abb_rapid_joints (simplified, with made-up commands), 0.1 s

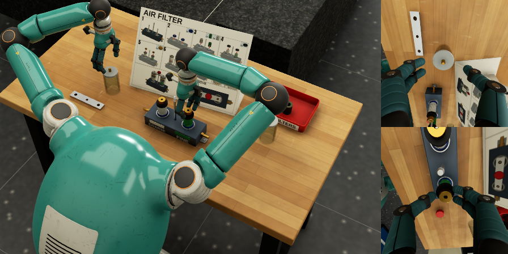R joints 144 56 -86 116 118 -84 92, 394 -43 966, 0 0 -100, 100 -7 0, 32, tips 0 -25 146, 12 24 147, -12 24 147. L joints 119 95 -65 114 -68 102 50, 437 310 987, 0 -1 -100, 100 0 0, 74, tips 0 46 146, 12 -45 146, -12 -45 146. Torso joints 355. Base. Camera -653 -660 2337, 55 32 -77, 50 -86 0
T_ROB_R: MoveAbsJ [144.1,56.1,-86.2,115.6,117.9,-83.9,91.6], v10, fine, tool0;
T_ROB_R: g_MoveTo 31.9;
T_ROB_R: Set_thumb [0.0,-25.1,145.5];
T_ROB_R: Set_index [11.5,23.7,146.7];
T_ROB_R: Set_middle [-11.5,23.9,146.5];
T_ROB_L: MoveAbsJ [119.0,95.3,-64.9,113.9,-67.9,102.0,49.7], v10, fine, tool0;
T_ROB_L: g_MoveTo 74.2;
T_ROB_L: Set_thumb [0.0,46.0,145.7];
T_ROB_L: Set_index [11.5,-45.1,146.4];
T_ROB_L: Set_middle [-11.5,-45.4,146.2];
Set_torso [355.2];
Set_base [0.0,0.0,0.0];

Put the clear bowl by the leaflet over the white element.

T_ROB_R: MoveAbsJ [140.6,56.0,-81.9,115.6,116.2,-86.7,62.9], v200, fine, tool0;
T_ROB_R: g_MoveTo 30.7;
T_ROB_R: Set_thumb [0.0,-23.1,145.6];
T_ROB_R: Set_index [11.5,22.0,146.8];
T_ROB_R: Set_middle [-11.5,22.1,146.6];
T_ROB_L: g_MoveTo 74.9;
T_ROB_L: Set_thumb [0.0,46.3,145.7];
T_ROB_L: Set_index [11.5,-45.9,146.4];
T_ROB_L: Set_middle [-11.5,-45.8,146.2];
Set_base [-0.1,-0.1,0.0];
